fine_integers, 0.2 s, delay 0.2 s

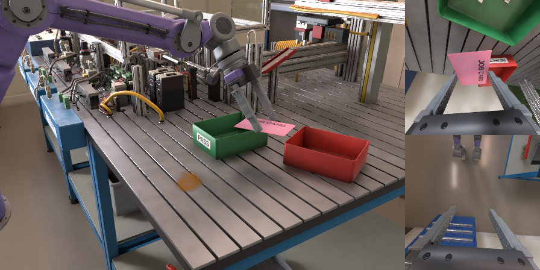R 445 87 311, 0 0 -100, 0 100 0, 80. L 99 825 118, 50 25 -83, -45 89 -1, 75. Camera 727 290 451, -79 46 -41, 51 86 -1
44531,8725,31080,-3,31404,14,8000,9889,82545,11752,-5936,24835,1746,7549

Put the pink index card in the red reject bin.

44516,8726,31080,-2,31407,1,8000,14621,91046,10894,-5553,24776,1792,7272
